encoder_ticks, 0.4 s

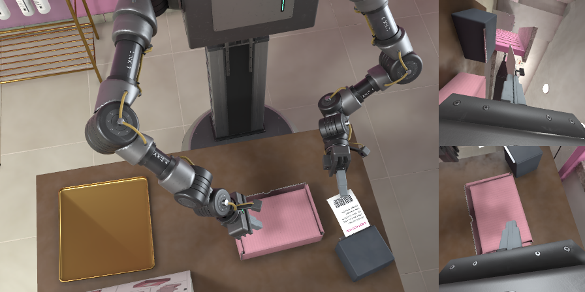R joints 89 24 -123 85 -24 11 -115, 592 -88 959, 11 54 -83, 99 -3 11, 0. L joints 26 31 -90 97 70 -20 -61, 548 168 956, 99 -16 -1, 1 0 100, 0. Torso joints 866. Base. Camera 1062 -228 2391, -45 5 -89, 19 98 -4
3055,2321,647,3013,1779,2169,742,0,2343,2396,1025,3153,2844,1822,1354,0,866,0,0,2048

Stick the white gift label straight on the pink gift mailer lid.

3063,2316,629,3014,1795,2171,752,0,2312,2291,1027,3137,2827,1847,1276,0,867,0,0,2048
